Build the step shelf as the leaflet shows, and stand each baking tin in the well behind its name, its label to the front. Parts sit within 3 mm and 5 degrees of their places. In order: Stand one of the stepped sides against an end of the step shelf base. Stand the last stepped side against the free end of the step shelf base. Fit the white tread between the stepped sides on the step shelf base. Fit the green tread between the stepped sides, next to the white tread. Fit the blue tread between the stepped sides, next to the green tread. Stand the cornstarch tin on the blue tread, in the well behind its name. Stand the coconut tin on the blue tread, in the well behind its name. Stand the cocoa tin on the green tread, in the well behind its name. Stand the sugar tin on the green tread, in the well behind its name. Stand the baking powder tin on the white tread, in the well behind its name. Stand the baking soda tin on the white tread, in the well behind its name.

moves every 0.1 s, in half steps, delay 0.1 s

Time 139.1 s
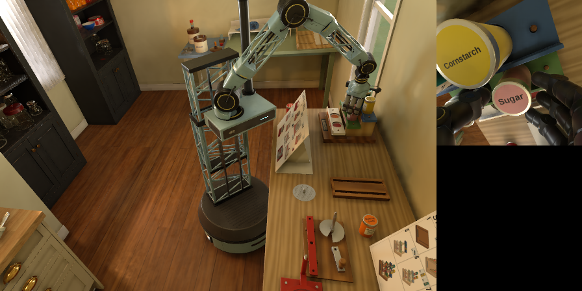C539 R659719576505598517440517422065t500461676i530539678m500549679r470536678e562581559

R482430587496482499500
R474460622493478499500
R462488633493474499500
R447504628493470499500
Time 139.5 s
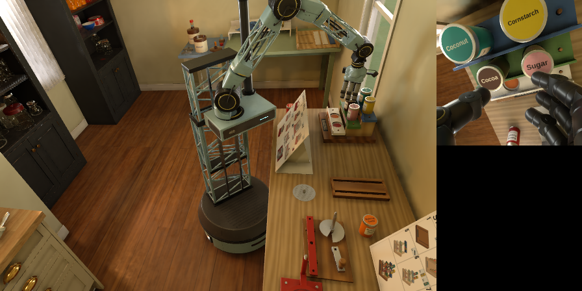C539 R656708590505599515449515416065t500461676i530539678m500549679r470536678e557577566

R435506621494468498500
R419508609494466498500
R403510597491466498500
R389512582490464499500
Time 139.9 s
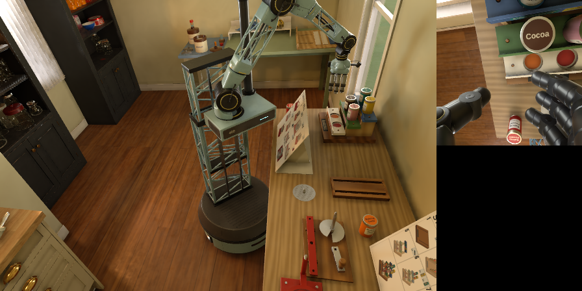C539 R641709617503599511472511405065t500461676i530539678m500549679r470536678e550573578

R378512568492464501500
R370512553494466500500
R366514542494468500500
R365522528493470502500
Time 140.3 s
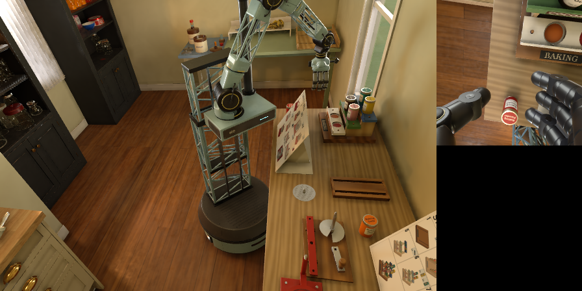C539 R616712630502600505496505400065t500461676i530539678m500549679r470536678e538567582

R368532515493470502500
R379554501495474503500
R393574494495478503500
R433586493496486502500
